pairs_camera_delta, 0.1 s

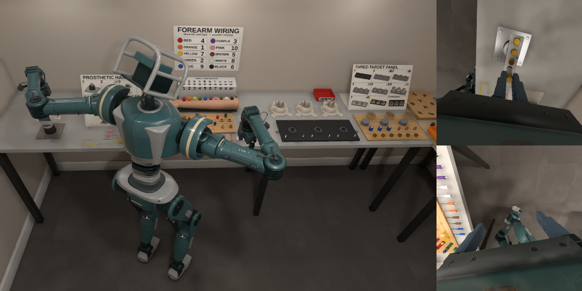R 132 5 1563, -6 71 70, 30 69 -66, 110. L -928 -213 1735, -6 71 71, -7 -71 70, 12. Base. Camera 2120, 6 -71 -71

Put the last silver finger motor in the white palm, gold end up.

R: position x=+0 y=+0 z=+0 | L: position x=-1 y=+3 z=+4 rotation rx=+0.0 ry=-0.4 rz=-0.4 grip=-12 | base forward=+0 left=+0 turn_left=+0.0
